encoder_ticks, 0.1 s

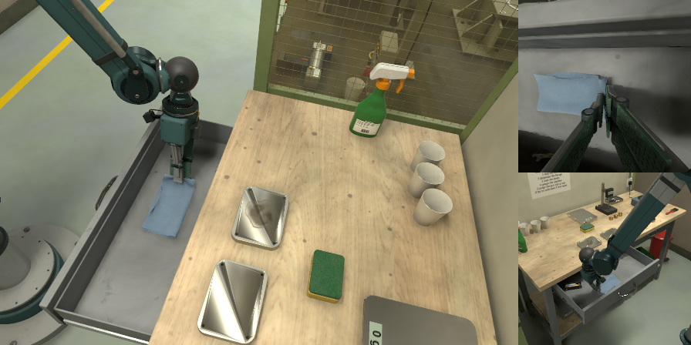R joints -69 40 153 -13 96 24, 342 629 34, 17 -17 -97, -68 69 -25, 3. Torso joints 155. Camera 974 412 870, -49 39 -78, 53 84 9
1261,2498,3784,1900,3138,2319,3,155

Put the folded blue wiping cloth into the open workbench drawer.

1266,2497,3787,1919,3128,2315,0,155
